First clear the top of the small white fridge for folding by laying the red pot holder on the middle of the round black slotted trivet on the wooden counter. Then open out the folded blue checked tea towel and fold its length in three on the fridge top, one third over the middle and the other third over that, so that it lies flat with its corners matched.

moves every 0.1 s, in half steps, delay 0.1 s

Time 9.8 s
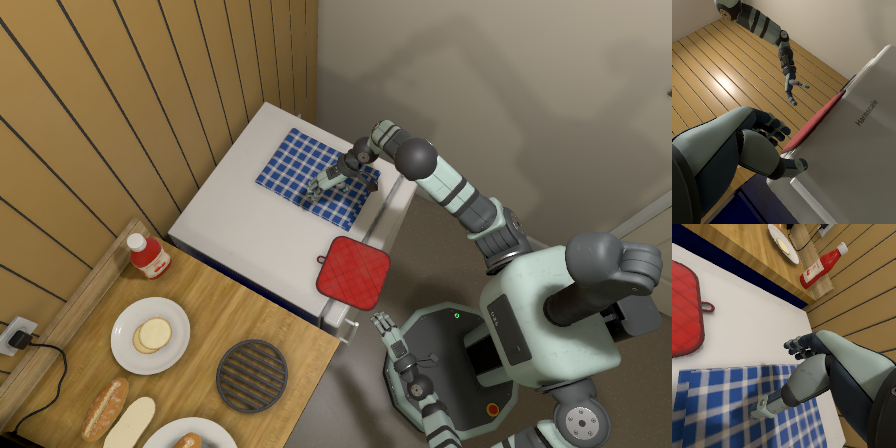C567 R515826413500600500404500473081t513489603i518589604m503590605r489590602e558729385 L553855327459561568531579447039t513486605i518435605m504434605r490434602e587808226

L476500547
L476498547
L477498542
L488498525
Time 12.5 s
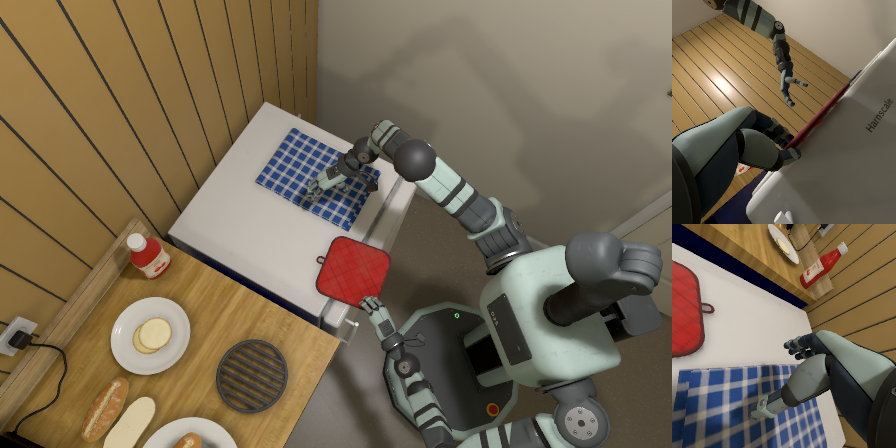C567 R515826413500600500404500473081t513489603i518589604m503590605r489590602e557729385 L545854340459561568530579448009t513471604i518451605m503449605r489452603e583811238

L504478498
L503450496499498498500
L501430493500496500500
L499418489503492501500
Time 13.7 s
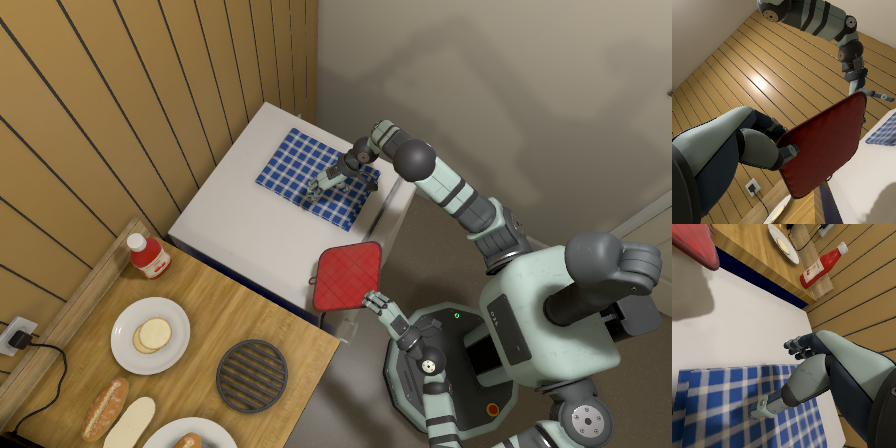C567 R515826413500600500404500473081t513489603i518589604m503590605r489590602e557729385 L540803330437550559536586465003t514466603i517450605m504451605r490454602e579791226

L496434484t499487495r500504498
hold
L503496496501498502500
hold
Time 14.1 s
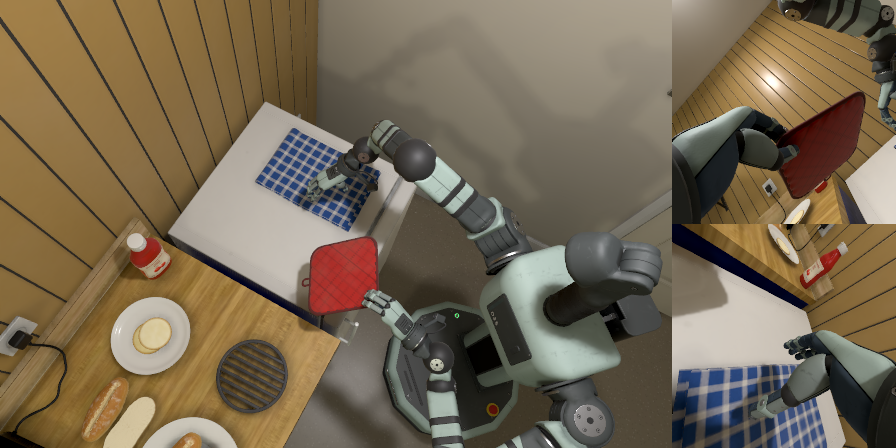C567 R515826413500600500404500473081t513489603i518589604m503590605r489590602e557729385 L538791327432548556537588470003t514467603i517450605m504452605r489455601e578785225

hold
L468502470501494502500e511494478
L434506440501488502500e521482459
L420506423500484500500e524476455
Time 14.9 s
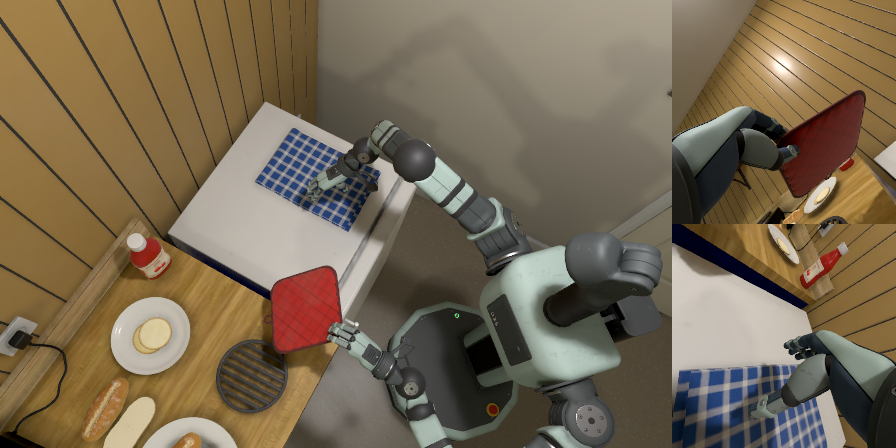C567 R515826413500600500404500473081t513489603i518589604m503590605r489590602e557729385 L516793307424547544541588476003t514467603i517450605m504452604r489455601e584781215

R500498500500502500500 L421504425500484500500
R493504504500514500500 L421506427500484500500
R482508510500526500500 L421504427501484502500e498506501
R478512510501534502500 L430510433501484502500e495514507
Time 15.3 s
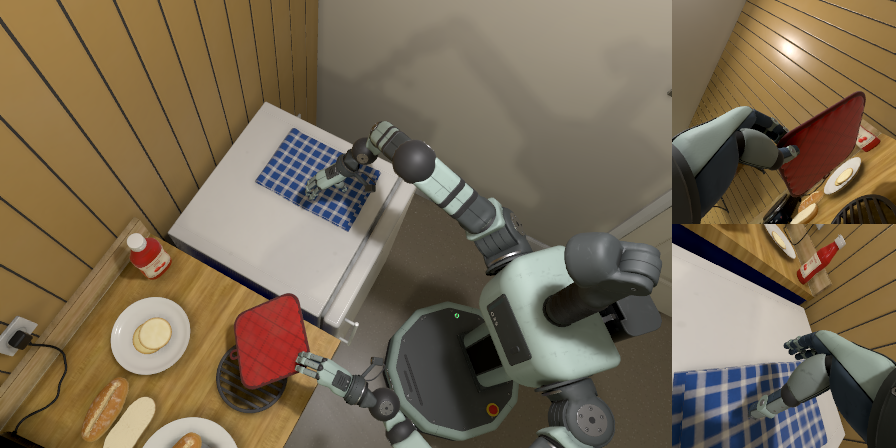C567 R514827414500600500402500480081t513489603i518589604m503590605r489590602e557730384 L498795290419547535543588481004t514467603i517450605m504452604r489455601e585778213

R476512511501536502500 L440522439502486499500e494516510
R477510512500534500500 L464536458499492498500e494520510
R477512512500534500500 L486554474499496498500e497530511
R477512512501534502500 L503566485499498498500e502538508
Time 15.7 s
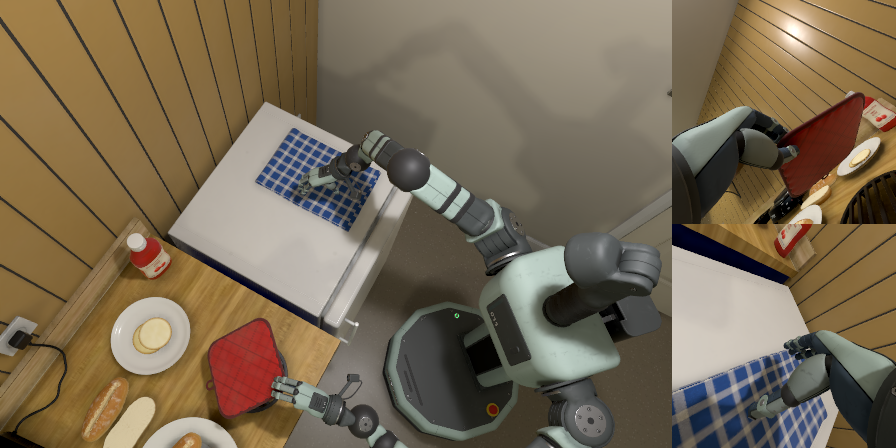C567 R508830417500600500400500505081t513489603i518589604m503590605r489590602e555731380 L486801279417548529545588484004t514467603i517450605m504452604r489455601e585781214

R479512511501536502500 L511570492499500498500
R479512511500536500500 L513570495498500496500
R476510511500534500500 L511562494498500496500t497486495r501503499
R477512512501534502500 L511556494500500496500
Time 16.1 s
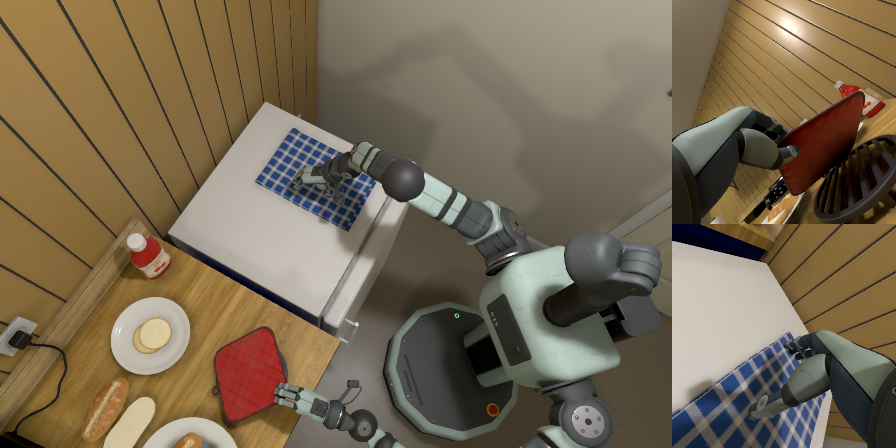C567 R503832420500600500405500531081t513489603i518589604m503590605r489590602e552733375 L488816277418550528547587483004t514467603i517451605m504452604r489455601e585789216

R479512511501532502500 L509550495500500496500
R487506505500520500500 L510546497497498495500
R498500501500508500500 L510544497497500495500t499484493i500512495m500503498
L511542494500500496500
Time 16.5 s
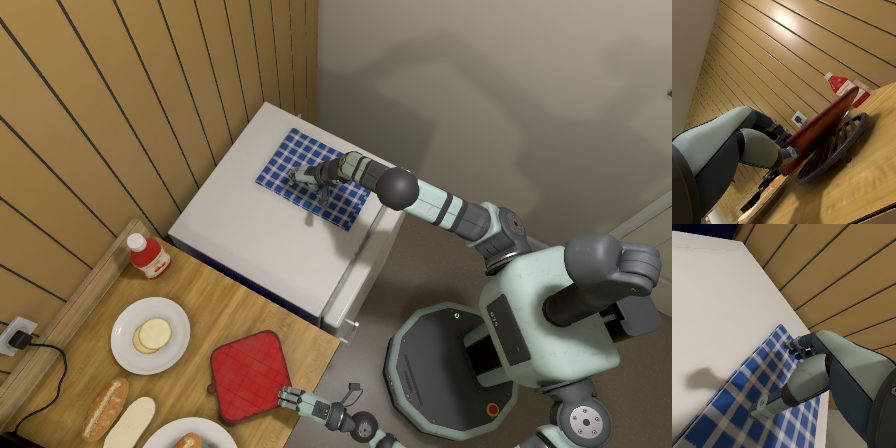C567 R498835422499600500413499548081t513489603i518589604m503590605r489590602e549736372 L490827277420554527551584482005t512470605i517453604m504452604r490455601e585794217

L511542494500500496500e507526508
L508528498498500496500t500481492i499510496m500503499r500502499e506518503
L504510498
hold
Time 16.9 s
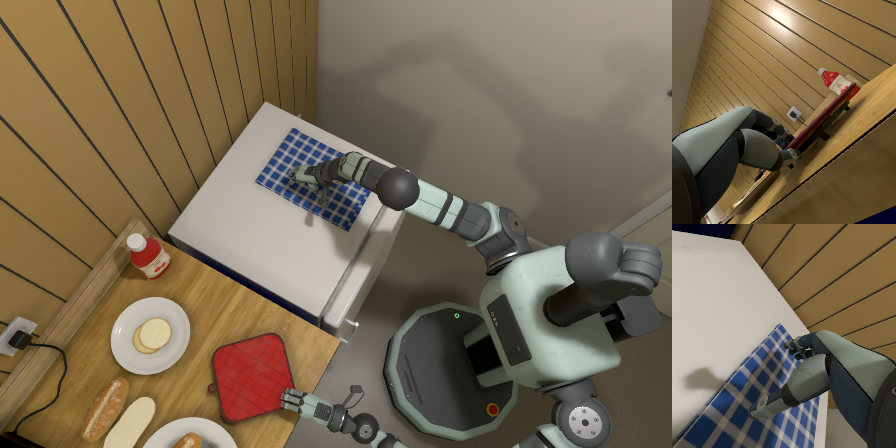C567 R499835422499600500413499549081t513489603i518589604m503590605r489590602e549736372 L491834276421555527552583482006t512472605i518454604m504452603r490455601e586798218

R502498499
Lt501484495i500506498m500502500r500502499
Lt500495498i500502499m500501500r500501500
Lt500501500i500499500m500499500r500499500
L500498500
Li500499500r500498500
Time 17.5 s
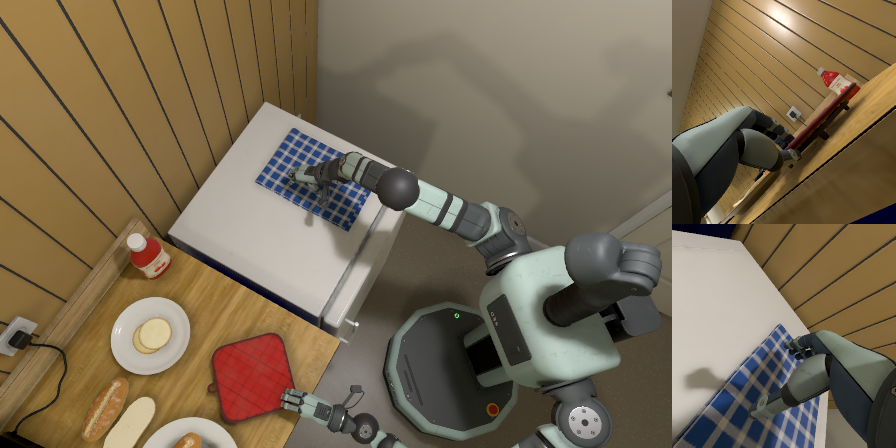C567 R498835422499600500413499549081t513489603i518589604m503590605r489590602e549736372 L491834276421556527552583482008t512473605i517453604m504452604r489454601e586798218

Lt500500499i500499500m500498500
Lt500501500i500498500m500498500r500497500
Lt500502500i500498500m500499500r500498500
Lt500502500i500498500
L502498499t500505500i500494501m500496501r500494500
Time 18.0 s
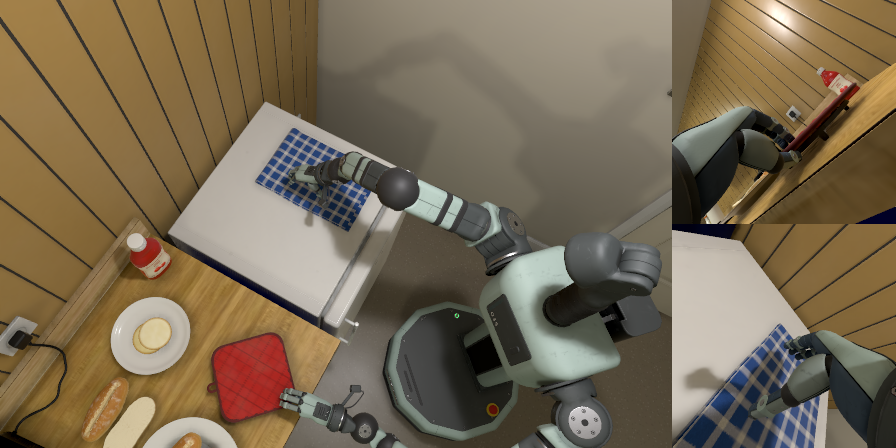C567 R498835422499600500413499549081t513489603i518589604m503590605r489590602e549736372 L490834276422556527553583482013t512475605i517450604m504450603r489451601e586798218

Lt501504500m500494501r500492501
Lt501502500i500495501
hold
Li500498500m499498501r500498500
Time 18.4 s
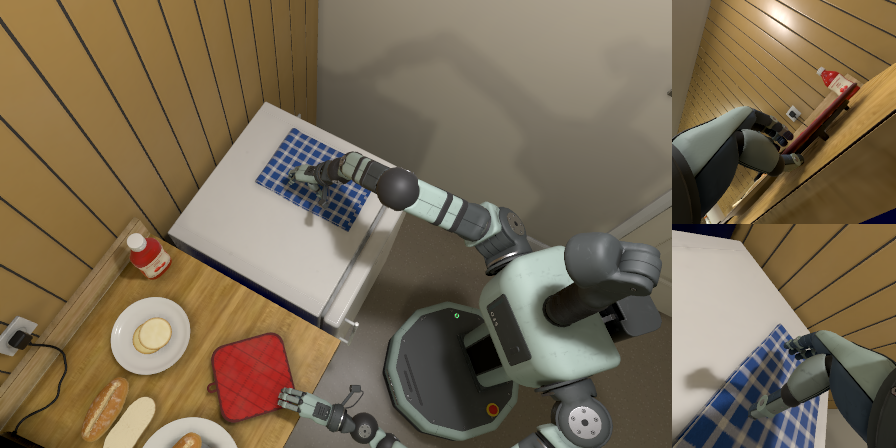C567 R498835422499600500413499549081t513489603i518589604m503590605r489590602e549736372 L490834276422556527553583482022t512479605i517445605m504444604r489444602e586798219

L507498496
L526498488
L547498477t500501500i500498500m500499500r500499500
L560492472r500499500
L565482476m500499500r500499500
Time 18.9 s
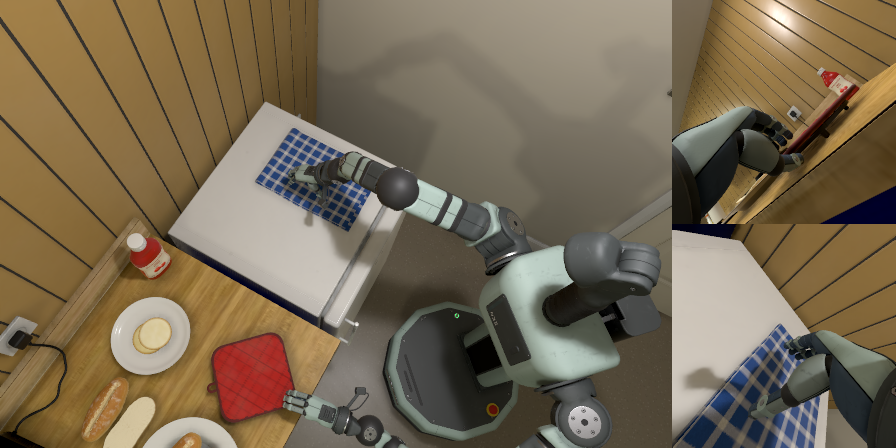C567 R498835422499600500413499549081t513489603i518589604m503590605r489590602e549736372 L495834274422556527553583482023t512479605i517443605m503443605r489442602e589797215

L571458489t500504500i500496500m500496500r500496500
L574438503500502500500t500501500i500499500m500498500r500499500
L567438518496506497500t500504500i500496500m500496500r500496500e528466464
L552452533494512494500t500507500i500494500m500494500r500494500
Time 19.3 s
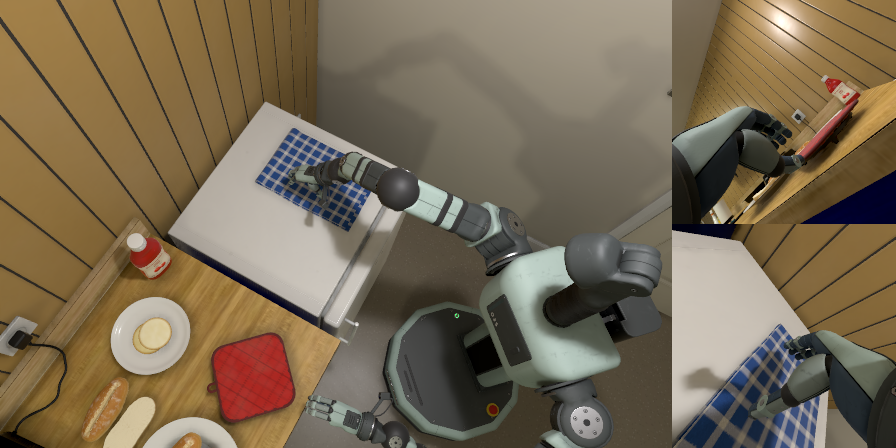C567 R498835422499600500413499549081t513489603i518589604m503590605r489590602e549736372 L510826272422556527553583482028t512481605i517440605m503440605r489440602e596791205

L533468553491522491500t500508500i500493500m500493500r500492500
L518486567488530486500
L511496574487532484500i500497500m500497500
L508498578487532484500
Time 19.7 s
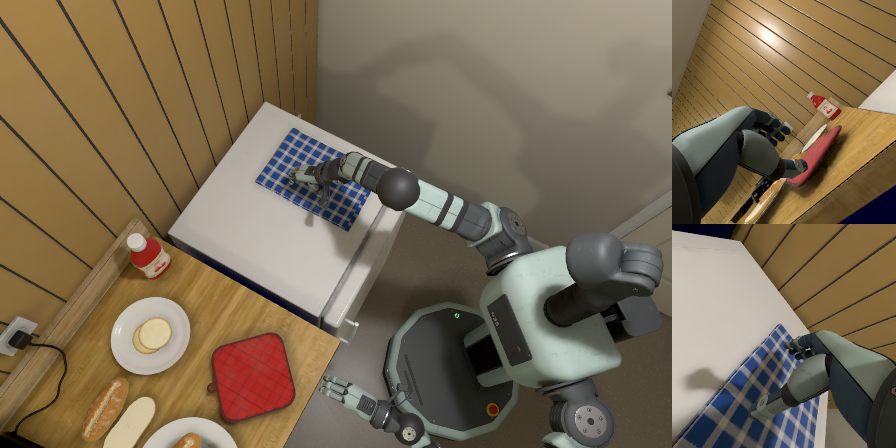C567 R499834422499600500413499549081t513489603i518589604m503590605r489590602e549736372 L517819283430563534555578469042t512488605i518434605m503434605r489433602e596783203

L508498578485532485500
L510496577485532485500
L510496577486532483500e462462543
L510498577486532483500
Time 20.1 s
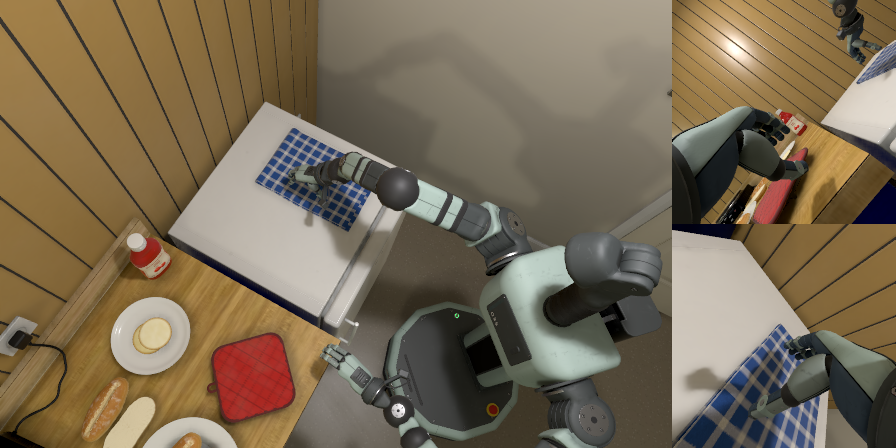C567 R498835422499600500413499549081t513489603i518589604m503590605r489590602e549736372 L519820300447574541553567448044t512489605i518432605m503432605r489432602e588773210

L510498577485532485500
L508496578485532485500
L508496578487532484500
L508498573488530486500
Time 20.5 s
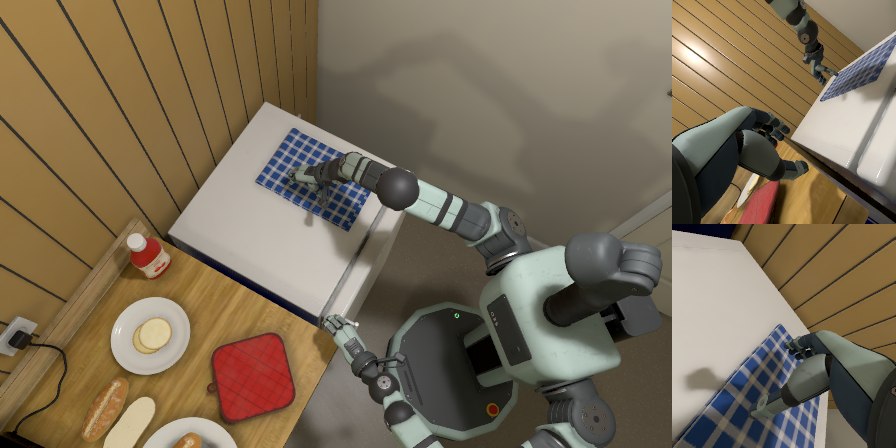C567 R498835422499600500413499549081t513489603i518589604m503590605r489590602e549736372 L520820316467584543546554430044t512489605i518432605m503432605r489432602e579765222

L508498544493520490500
L505496513
L504498498500500500500
hold
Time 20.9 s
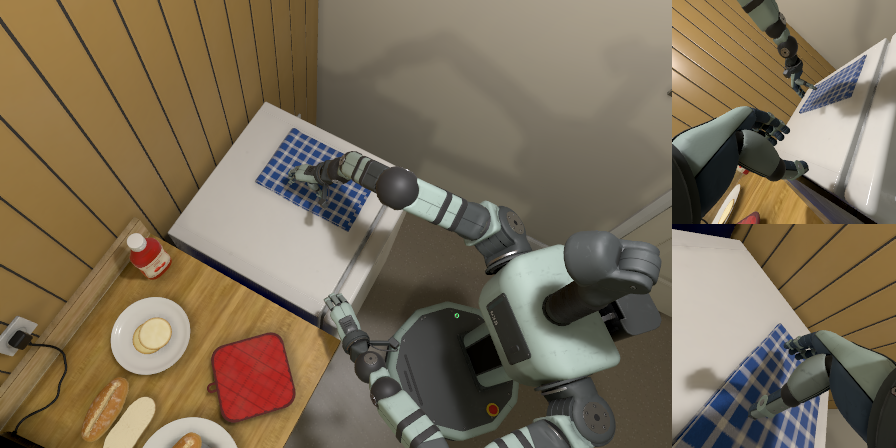C567 R498835422499600500413499549081t513489603i518589604m503590605r489590602e549736372 L521820327480588542539547420044t512489605i518432605m503432605r489432602e575762231

hold
hold
R503510501e497516499 L502508499e500518500
R504524498e497532499 L504524498e499534498
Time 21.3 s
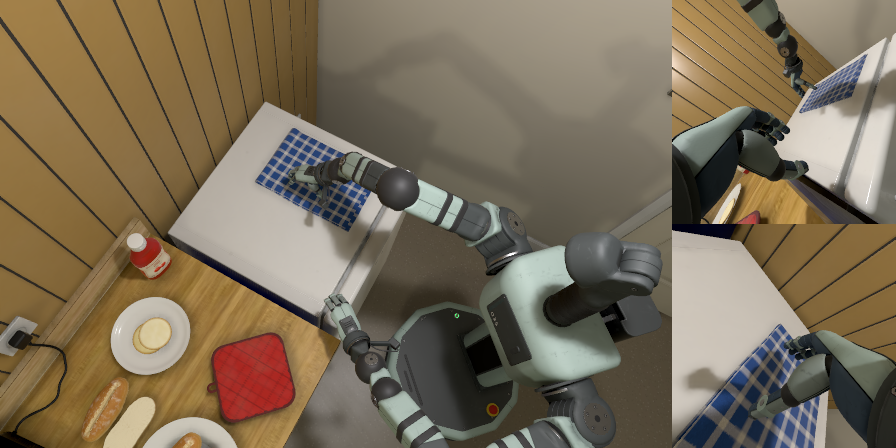C567 R498835422499600500413499549081t513489603i518589604m503590605r489590602e549736372 L522820327480588542539547421044t512489605i518432605m503432605r489432602e575762231

R504538498e497544499 L503540496e500544500
R501540497e497546499 L501542497e499544503
R502538499e500544500 L502538499e499542503
R502526499e500532500 L504526500e499532503
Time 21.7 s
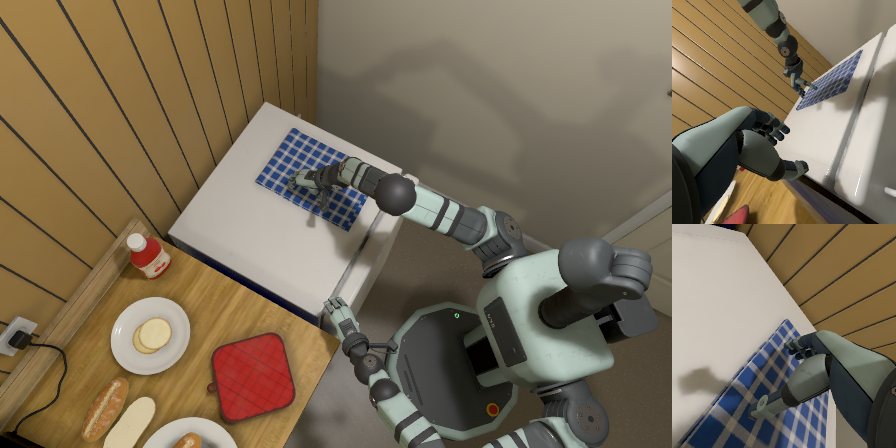C567 R498842422499600500413499549081t513489603i518589604m503590605r489590602e549744372 L521828326480588542539547421044t512489605i518432605m503432605r489432602e575770231

Re500516500
hold
hold
hold
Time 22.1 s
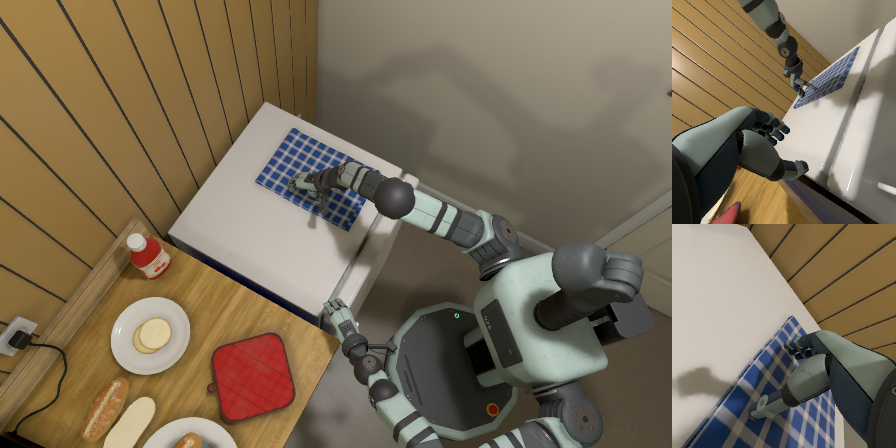C567 R498846422499600500413499549081t513489603i518589604m503590605r489590602e549748372 L522831327479588542539547421044t512489605i518432605m503432605r489432602e575773231

hold
R503518501
R503536501
R502534499
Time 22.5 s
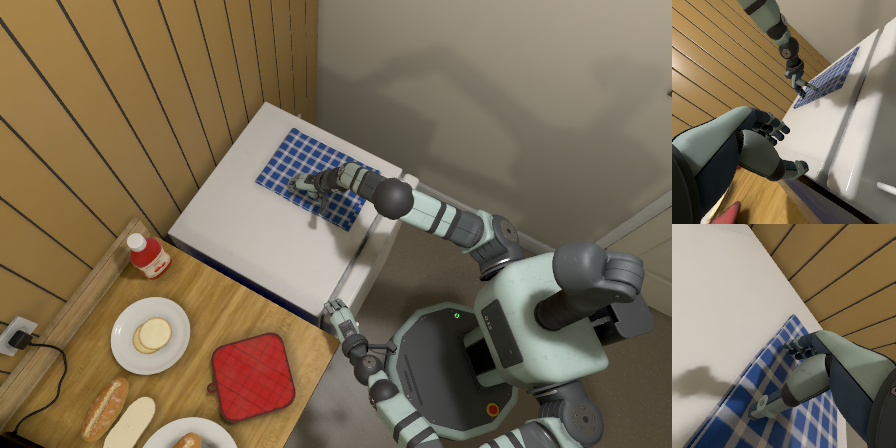C567 R498848422499600501413499549081t513489603i518589604m503590605r489590602e549749372 L522831327480588542539547421044t512489605i518432605m503432605r489432602e575773231

R501522497
hold
hold
Rt500501501 L500500500
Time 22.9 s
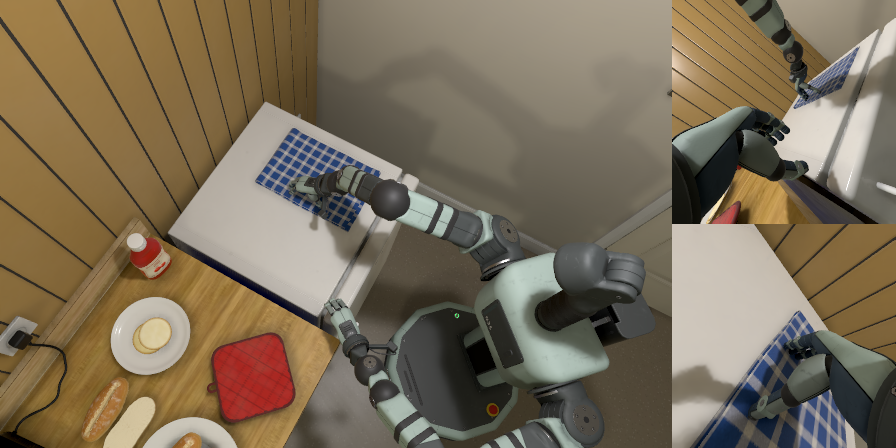C567 R498852422498600501413498549081t513489603i517589604m503590605r489590602e547752373 L522831326479588542539547421044t512489605i518432605m503432605r489432602e575773231

hold
R504506498
R503506496t500502500
R498508488
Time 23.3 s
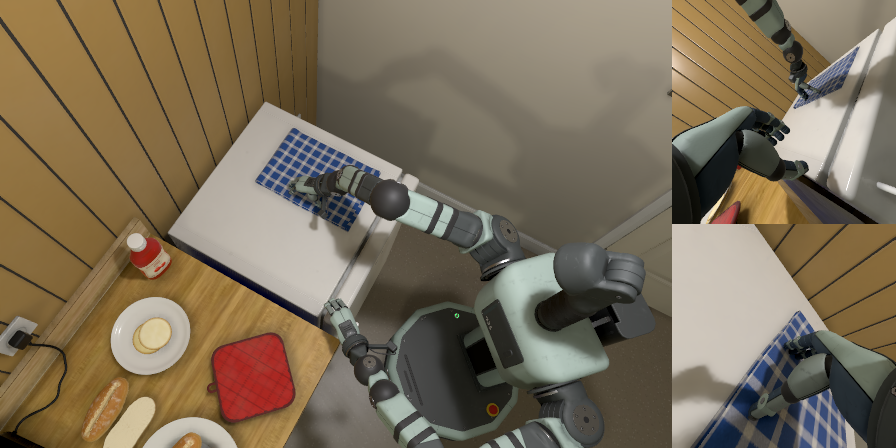C567 R498852422499600501413498549081t513489603i517589604m503589605r489590602e547752373 L522831327479588542539547421044t512489605i518432605m503432605r489432602e575773231

R491508475
R487506468
R486506466t503502501i501500500
R487508468
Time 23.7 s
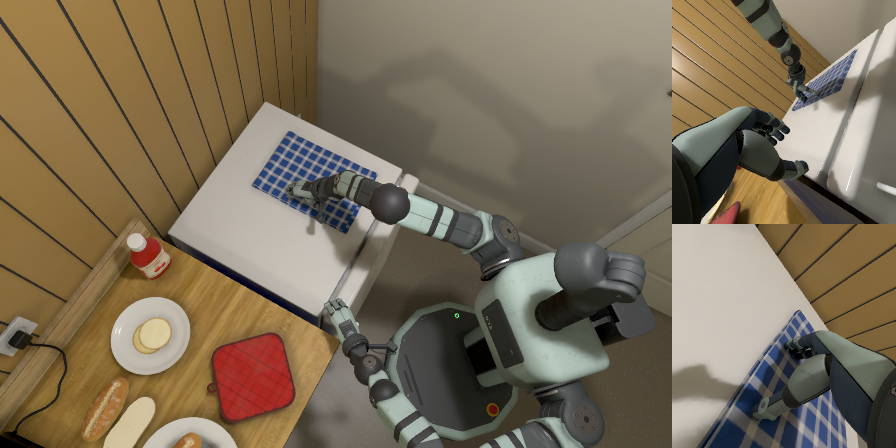C567 R496852418499600501413498549081t510490603i517590604m503590605r489590602e547752370 L522831327479588542539547421044t512489605i518432605m503432605r489432602e575773231

R488508470t504503501m501499501
R495506478t505504501
Ri501500500
Rt505504501
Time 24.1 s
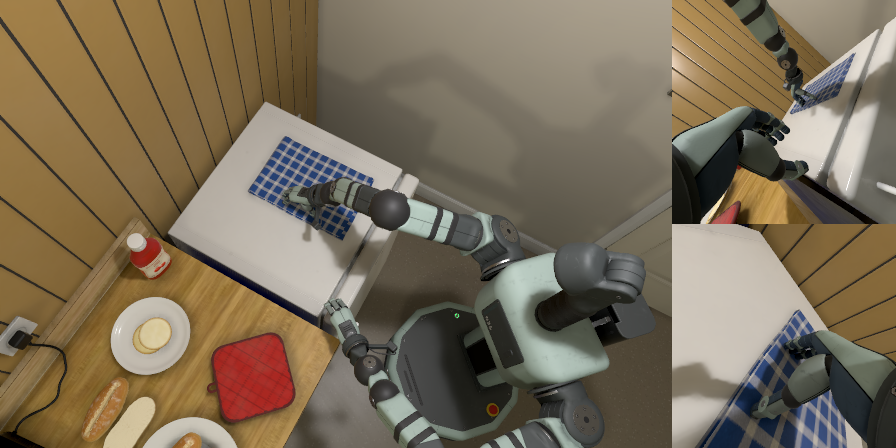C567 R493852414499600501413498549081t512491603i518589604m503591605r489590602e547752367 L522831326479588542539547421044t512489605i518432605m503432605r489432602e575773231

hold
Rt504503501
hold
Rt504502500m501498501
hold
Rt503502500m501498500
hold
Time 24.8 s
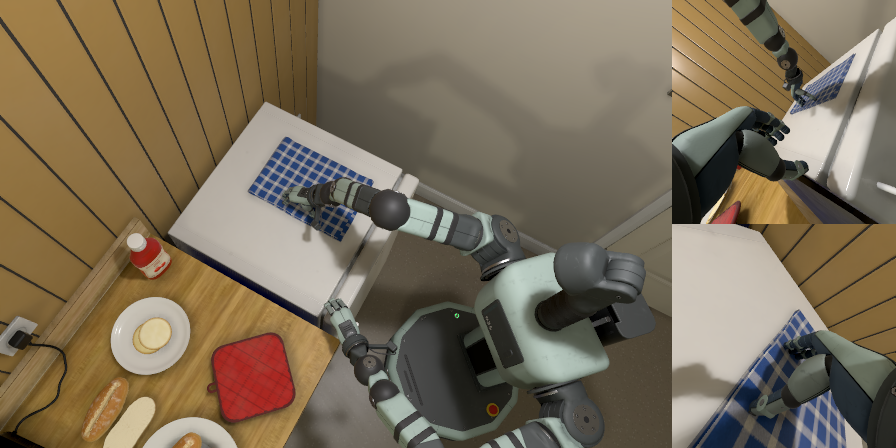C567 R493852414498600501413498549081t514492603i518589604m504590606r489590602e547752367 L522831327479588542539547421044t512489605i518432605m503432605r489432602e575773231

hold
R503508496t501501500m500498500
hold
hold
Rm500498501
Rt500502500
Ri500501499
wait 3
Ri500502499
Rt500501501
hold
Rt499502501m500497501
Ri500503499
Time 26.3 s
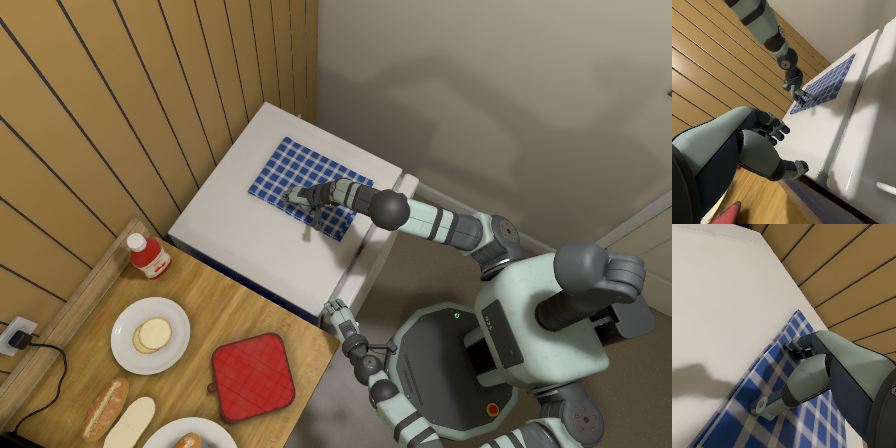C567 R493852414498600501413498549081t514492603i518588605m503590605r489590602e547752367 L522831327479588542539547421044t512489605i518432605m503432605r489432602e575773231

hold
hold
Ri501502499
hold
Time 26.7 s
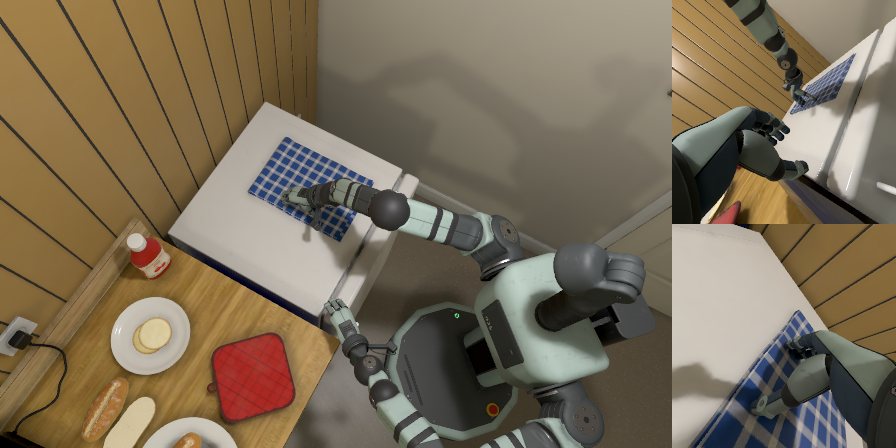C567 R493852414498600501413498549081t513492603i517590604m503590605r489590602e547752367 L522831326479588542539547421044t512489605i518432605m503432605r489432602e575773231

Rm501498500
Rt499502500
Ri500502499
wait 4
Ri500502498
Ri500503498
Ri500503498m500499501
Ri500503498
Ri500504498
Ri500504498
Ri500504498
Ri500504498
Ri500504498
Ri500504497
hold
Ri501504497
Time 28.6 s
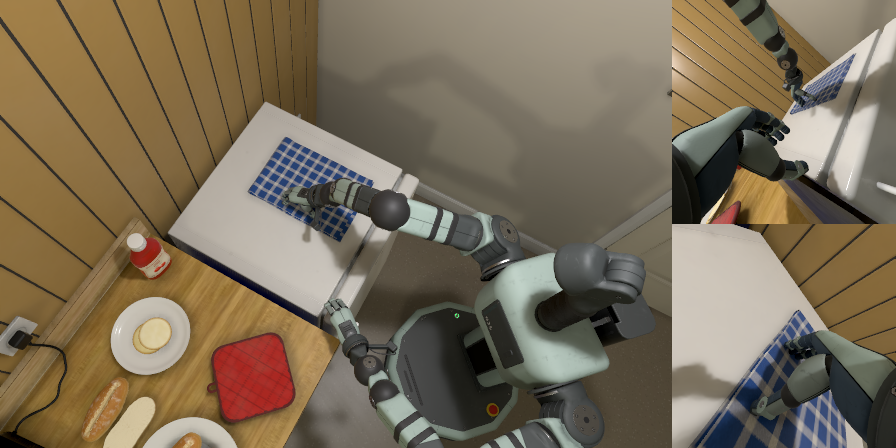C567 R493852414498600501413498549081t513492603i518591604m503590605r489590602e547752367 L522831326479588542539547421044t512489605i518432605m503432605r489432602e575773231

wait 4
Ri500503498m501498500
Ri500499500
hold
Ri500499501
hold
Rm500498501
hold
hold
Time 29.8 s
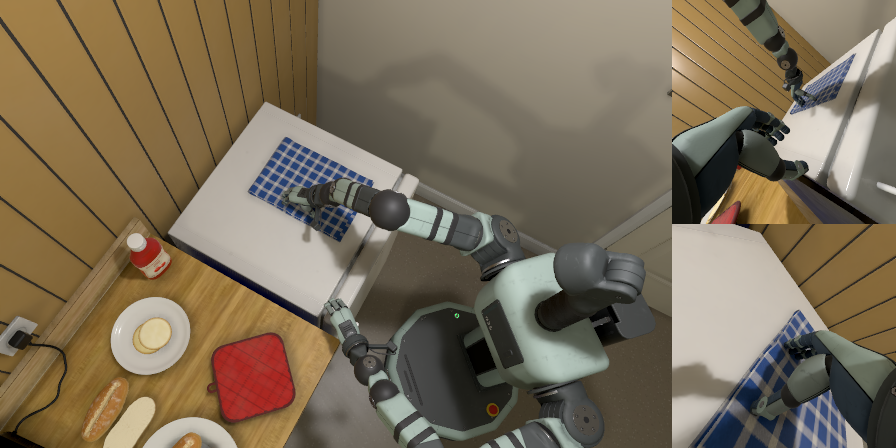C567 R493852414498600501413498549081t513492603i518590604m503590605r489590602e547752367 L522831326479588542539547421044t512489605i518432605m503432605r489432602e575773231

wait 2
Ri499499501
hold
Lt503499500i500498500
Rt500502500i500499500 Lt523487499i501490500m500492501r500497500
Lt542468489i503465491m500472500r499483500
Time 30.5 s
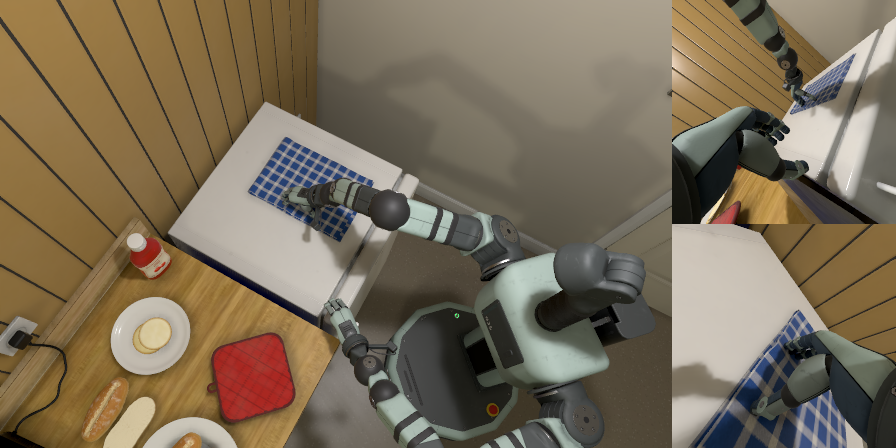C567 R493852414498600501413498549081t513492603i517588604m503589605r489590602e547752367 L522831326479588542539547421044t514489605i518431605m503432605r489432602e575773231

Lt543450475i504456482m500454492r498464494
Lt522441463i504464481m501453484r497459487
Ri501502500m501499501 Lt497449465i502481487m501469484r497468485
Lt487469478i501492493r498483488
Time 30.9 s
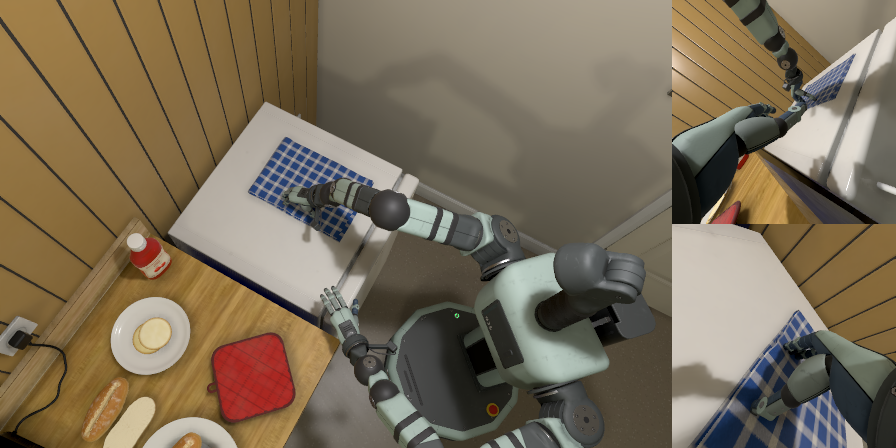C567 R493852414498600501413498549081t513493602i517587605m503589605r489590602e547752367 L522831326479588542539547421037t562435578i522388589m503384597r487394595e575773231

Ri501502499 Lt487486490i500497497m500493494r499492493
Lt495501502i495513511m499511508r500500499
Ri500501500 Lt495515509i492541522m499554514r501533514
Rm500498500 Lt489528512i492566520m501583491r504572502
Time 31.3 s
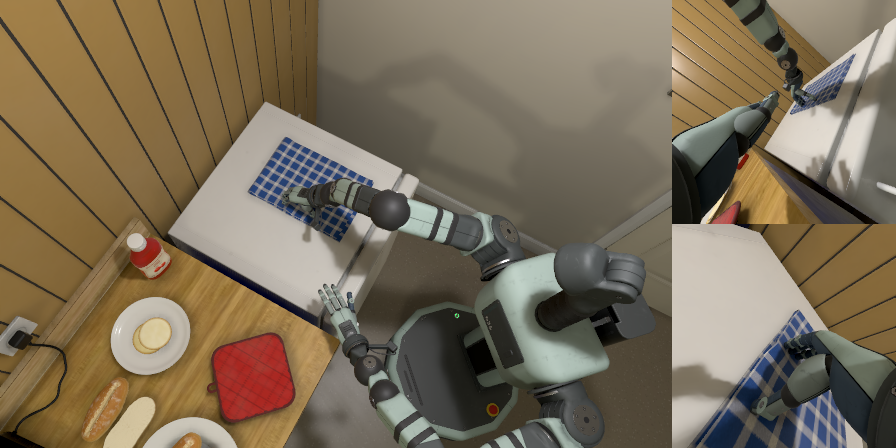C567 R493852414498600501413498549081t513493603i518589604m504590606r489590602e547752367 L522831326479588542539547421018t548415564i520389591m503381595r486384587e575773231

Lt478537506i497565508m502572468r506577473
Ri500499500 Lt475536496i500542499m504538462r505550458
Lt482525495r503517465
Ri500499500 Lt491513496
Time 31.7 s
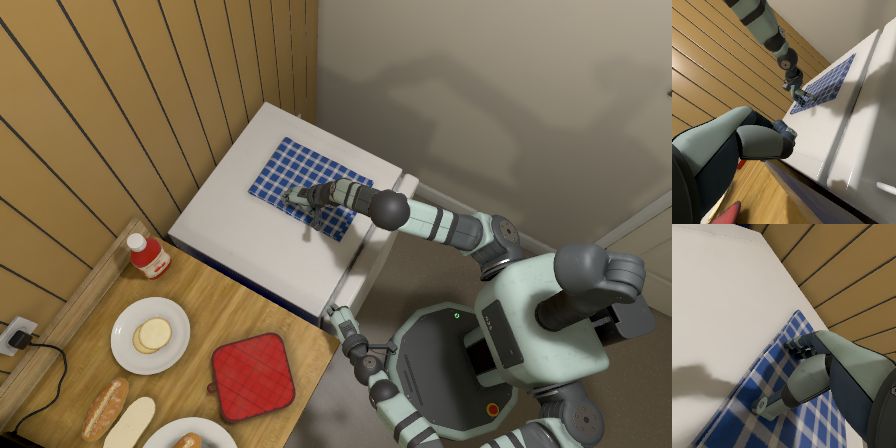C567 R493852414498600501413498549081t513493602i518590604m504590605r489590602e547752367 L522831326479588542539547421000t526453571i514457605m505462570r491465565e575773231

Rt501501501 Lt496504498m500501495r500501495
Lt499501499m500500496
Lt499501499r500500499
Lt499501499
Lm500500499
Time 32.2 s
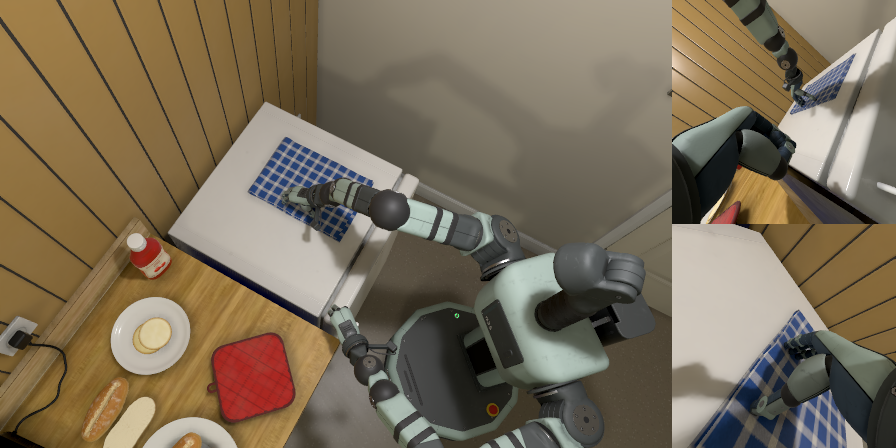C567 R493852414498600501413498549081t513492603i518589604m504589605r489590602e547752367 L522831327479588542539547421000t520462568i514459605m505463563r492466556e575773231

R498508483m500499501 Lt498501500
R490508465i500499500
R485508451i500497501
R484508450t502502500i500496501
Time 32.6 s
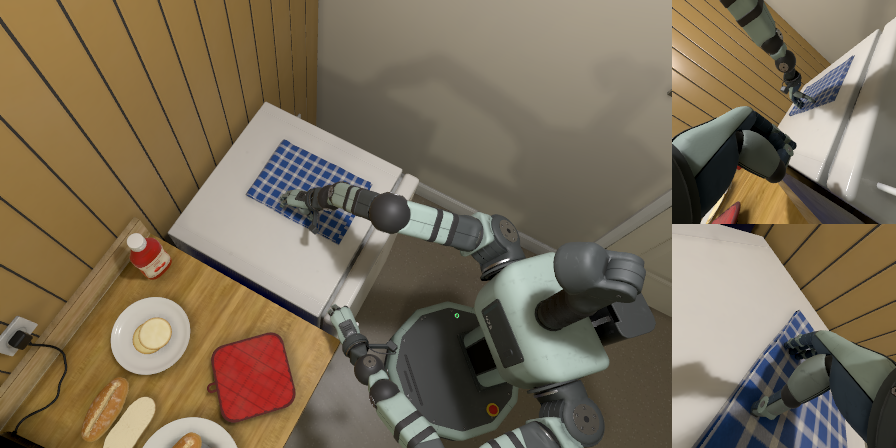C567 R491852410498600501413498549081t512492603i518589604m503590605r489590602e546752365 L522831327479588542539547421000t518463568i514459605m505463562r492466556e575773231

R481508449i499495501
R482510450t503502500i499495501
R484510450i500495501m501498500
R483510448t503501501i500495502
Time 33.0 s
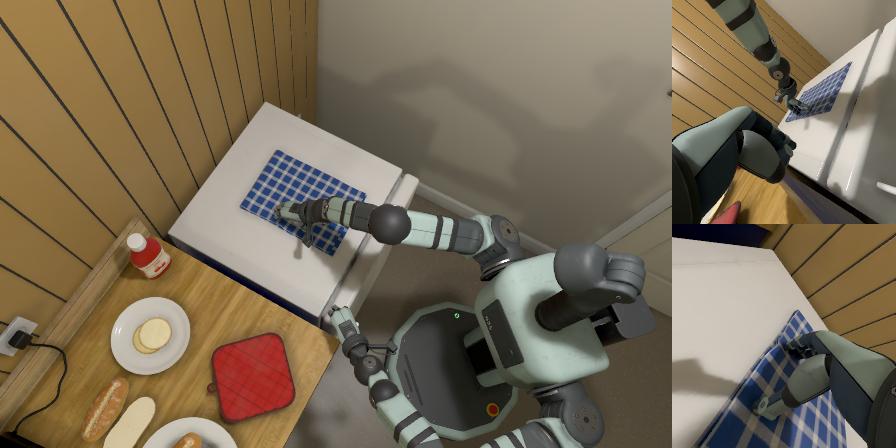C567 R487851400498600501413498549081t512493603i517586604m503590606r489590602e546752358 L522831326479588542539547421000t518463568i514459605m505463562r492466556e575773231

R481510449499498498500t504501501i500494502
R483510448i500493502
R491510462m501500500
R498510480i501494501
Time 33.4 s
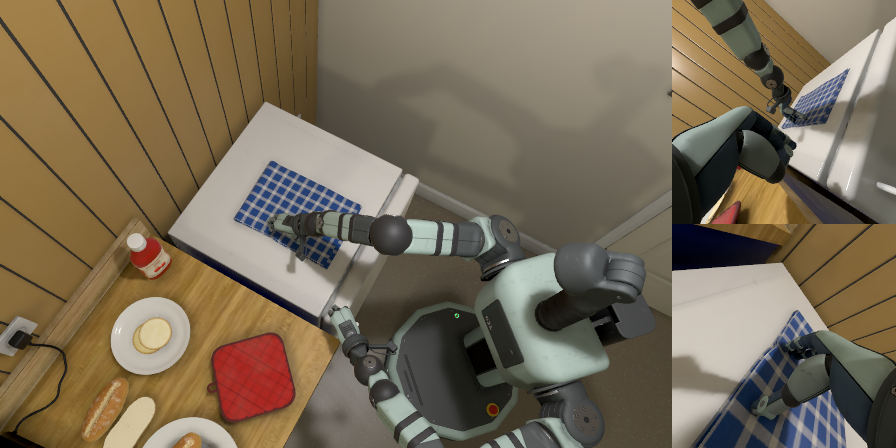C567 R483851391498600501412498548080t513493603i517583606m503588605r489590602e547753353 L522831326479588542539547421000t518463568i514459605m505463562r492466556e575773231

Rt503501500i501494501m501501500
hold
Rt503501500i501495501m500502500
hold
Ri501494501m500503500
Rt502501501
